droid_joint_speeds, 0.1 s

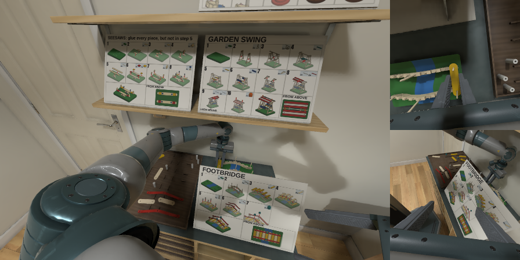R joints 53 44 -41 143 -88 78 -3, 393 -61 344, -1 71 -71, 100 1 0, 113. L joints 57 41 -63 77 -110 90 -120, 651 333 60, -8 -5 -99, -49 87 -1, 21. Torso joints 827. Base. Head 42 36. Camera 121 59 747, 60 54 -59, 67 -74 0

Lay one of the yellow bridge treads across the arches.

[0.00, 0.00, 0.00, 0.00, 0.00, 0.00, 0.00, 0.12, -0.01, -0.03, -0.01, -0.05, -0.01, -0.04, -0.02, 0.88, 0.000, 0.000, 0.000, 0.00, 0.00, 0.00]
